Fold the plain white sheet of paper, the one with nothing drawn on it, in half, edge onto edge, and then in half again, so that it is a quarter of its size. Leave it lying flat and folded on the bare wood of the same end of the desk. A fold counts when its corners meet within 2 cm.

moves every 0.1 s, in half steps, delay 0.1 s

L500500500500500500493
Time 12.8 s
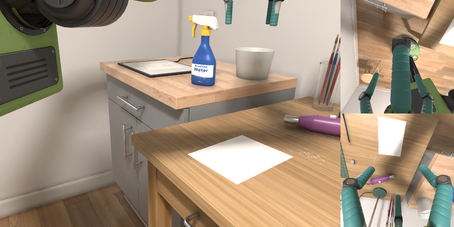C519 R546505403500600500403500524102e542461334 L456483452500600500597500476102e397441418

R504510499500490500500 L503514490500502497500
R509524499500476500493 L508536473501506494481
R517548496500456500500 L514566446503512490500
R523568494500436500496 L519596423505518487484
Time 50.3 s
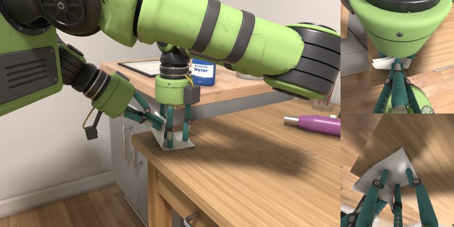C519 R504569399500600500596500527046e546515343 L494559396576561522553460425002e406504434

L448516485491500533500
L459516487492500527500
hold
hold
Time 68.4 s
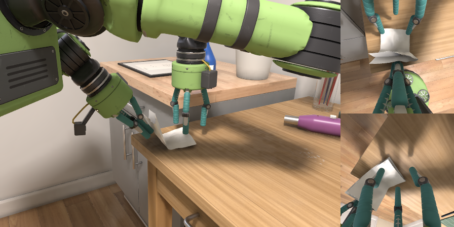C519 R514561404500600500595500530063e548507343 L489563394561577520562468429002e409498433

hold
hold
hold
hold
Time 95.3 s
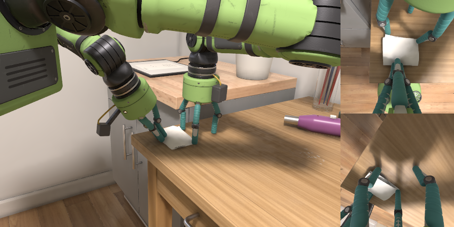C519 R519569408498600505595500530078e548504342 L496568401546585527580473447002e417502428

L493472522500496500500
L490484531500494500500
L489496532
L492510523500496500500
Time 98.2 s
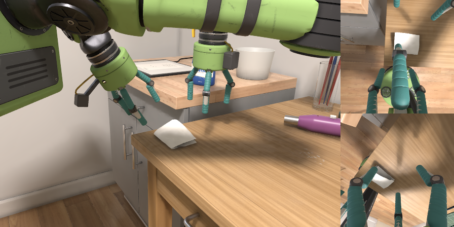C519 R524552412498600505595500530092e549501343 L486552401545585529582474449071e410493433

L522514499
L544528501
L564542501500502500500
L572548501
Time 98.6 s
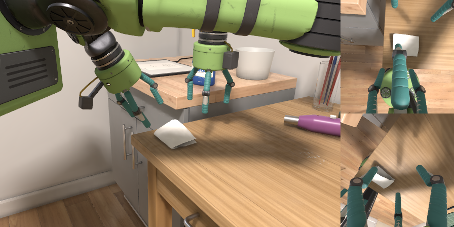C519 R524551412498600505595500530092e549501343 L489554401544585529582474449071e412494432

L573548503
L568548503499502498500
L553542502
L530540501
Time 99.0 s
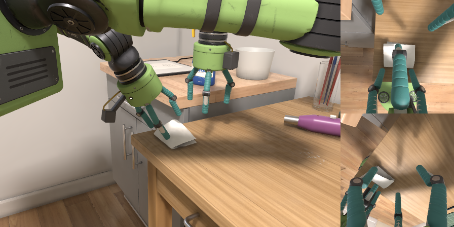C519 R524552412498600505595500530092e549501343 L500562402545585528582474449072e418498427

L513532501
L503528500
L500518500
L500514500
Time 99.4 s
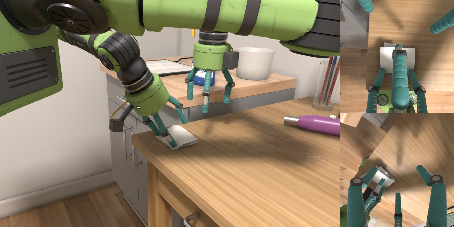C519 R524551412498600505595500530092e549501343 L503566402546585528581473448072e421501424

hold
hold
L498502501
L498490501
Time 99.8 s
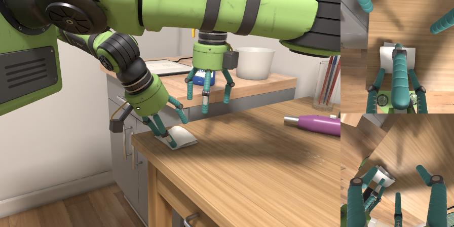C519 R524552412498600505595500530092e549501343 L503566402546585528581473448072e421502424

L497478500
L496468498
L496468498
L496480498
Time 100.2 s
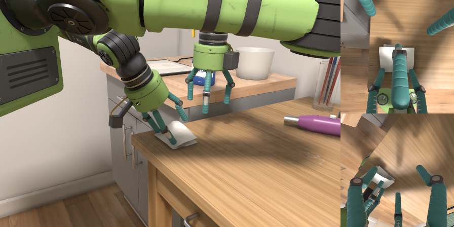C519 R525552412498600505595500530092e549501343 L502563402545585528581473448072e420500425

hold
hold
hold
hold
hold
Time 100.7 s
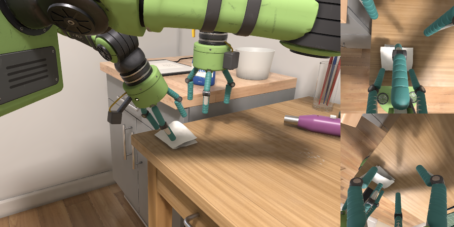C519 R524552412498600505595500530092e549501343 L502561401545585528581473448071e420499425

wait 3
L499502498500502500484
L497502495500504500468
hold
hold
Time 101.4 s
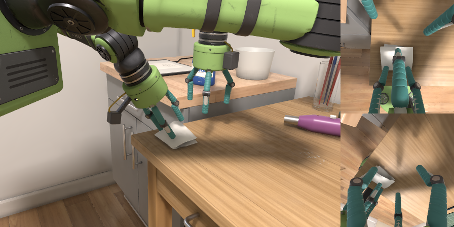C519 R524552412498600505595500530092e549501343 L502562401546585527581473447040e420499425

hold
L500502500
L500512500
L500526500
L500534500
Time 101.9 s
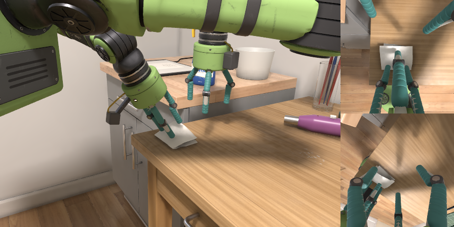C519 R524552412498600505595500530092e549501343 L501562401546585527580473447040e420499426

L500534500
L500526500
L500512500
L497494500
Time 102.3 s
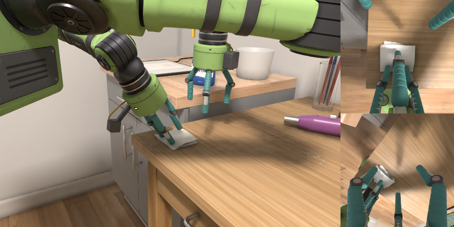C519 R524552412498600505595500530092e549501343 L502566401546585527580473447039e420501425

L497480500500502503490
L492478496500502503490
L488482494500500500490
L488492494500500500491
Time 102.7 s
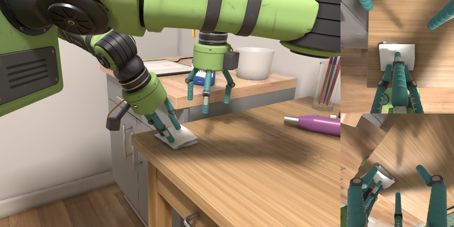C519 R525552412498600505595500530092e549501343 L501564401546585527580474446030e420500425

hold
R500500500
L500502500500500500479
hold
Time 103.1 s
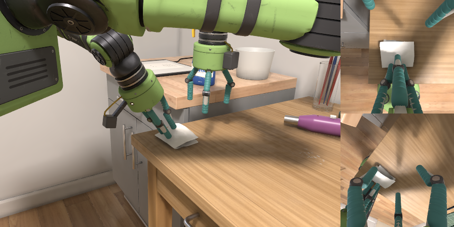C519 R524552412498600505595500530092e549501343 L500564400546585527580474446018e419499426

hold
hold
hold
L500512500
L500522500
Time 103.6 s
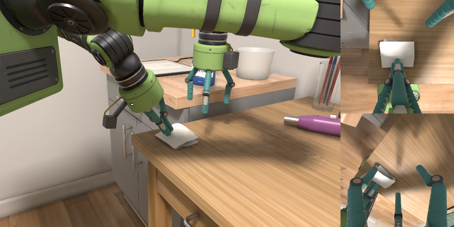C519 R524552412498600505595500530092e549501343 L500564400546585527580474447002e419499426

L500532500
L502532499
L500524500
hold
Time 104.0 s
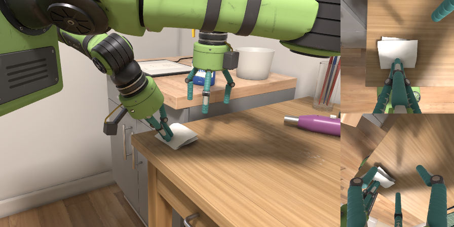C519 R524552412498600505595500530092e549501343 L500568400546585527580473446002e420502425

L499500498e497504502
L498488497e498502501
L494472495e496490505
L490460492
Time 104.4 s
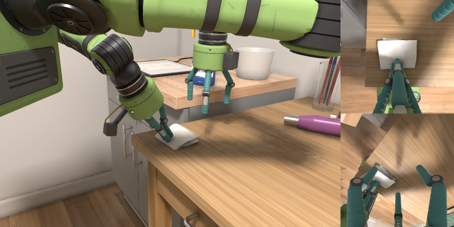C519 R524552412498600505595500530092e549501343 L500567400546585527580473446002e419502425

L489464495
L492476496
hold
L500496500
